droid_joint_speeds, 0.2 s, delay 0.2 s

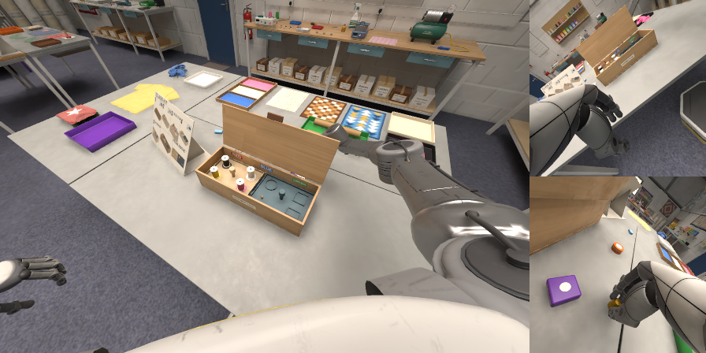R joints 56 45 -88 34 -26 39 97, 761 -356 42, 3 2 -100, 71 70 3, 12, tips 16 36 134, 26 65 136, 7 64 135, -11 47 60. L joints 35 128 -77 134 157 -19 -85, 287 485 232, 0 0 -100, -71 71 0, 42, tips 14 -21 134, 25 -80 135, 7 -80 135, -11 -81 131. Torso joints 830. Base. Head -12 50. Camera 130 -14 724, 62 -13 -77, -20 -98 0

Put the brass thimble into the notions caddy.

[0.26, 0.29, -0.10, 0.37, -0.16, 0.09, 0.29, 1.00, 0.000, 0.000, 0.000, 0.000, 0.000, 0.000, 0.000, 0.000, 0.000, 0.000, 0.000, 0.000, 0.00, 0.00, 0.00, 0.00, 0.00, 0.00, 0.00, 0.59, 0.000, 0.000, 0.000, 0.000, 0.000, 0.000, 0.000, 0.000, 0.000, 0.000, 0.000, 0.000, 0.000, 0.000, 0.000, 0.00, 0.00, 0.00]
